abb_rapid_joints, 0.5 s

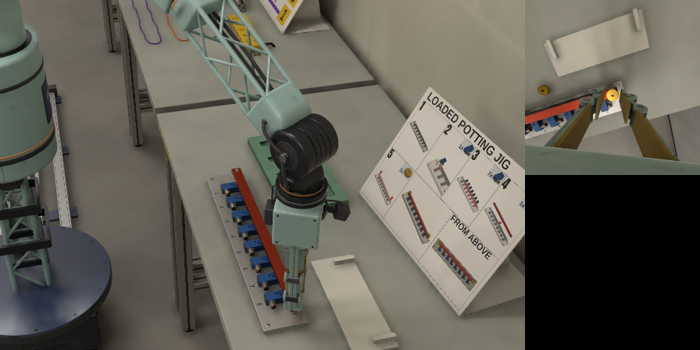R joints 60 65 59 0 55 -33, 548 -882 921, 0 0 -100, -45 -90 0, 37. Torso joints 227. Base. Camera 179 -1823 1957, 24 76 -60, 96 -29 2
MoveAbsJ [59.6,65.1,59.3,0.1,55.5,-33.2], vmax, fine, tool0;
g_MoveTo 36.7;
Set_torso [226.7];
Set_base [0.0,0.0,0.0];

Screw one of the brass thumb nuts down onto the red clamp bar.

MoveAbsJ [59.7,65.2,59.1,0.2,55.8,-79.3], vmax, fine, tool0;
Set_base [0.0,0.1,0.0];
